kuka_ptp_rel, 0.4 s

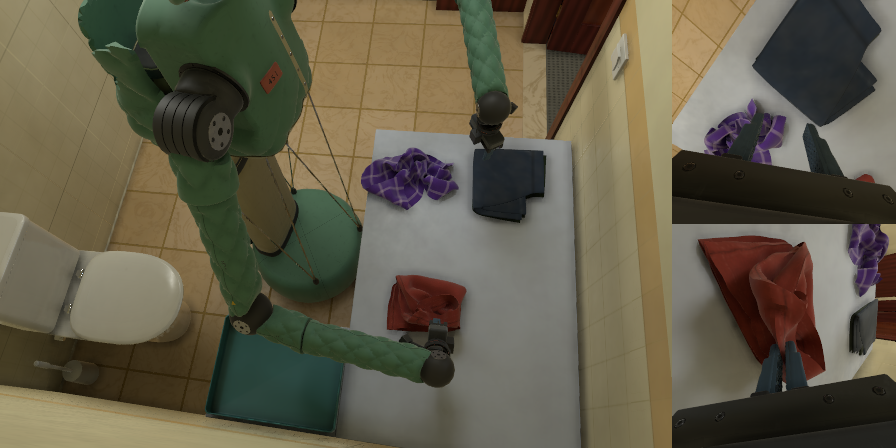R joints 9 29 -5 89 72 -99 -2, 663 -353 92, -13 66 -74, -14 73 67, 6. L joints 59 47 -86 112 63 -81 -72, 649 180 184, 0 1 -100, 66 -75 0, 50. Torso joints 947. Base. Camera 645 -664 1547, -23 33 -92, 94 33 -11

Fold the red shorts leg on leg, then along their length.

R: PTP_REL {A1 0.28, A2 -0.52, A3 0.80, A4 -2.19, A5 2.35, A6 -0.65, A7 -1.48}
R: GRIP(6.1)
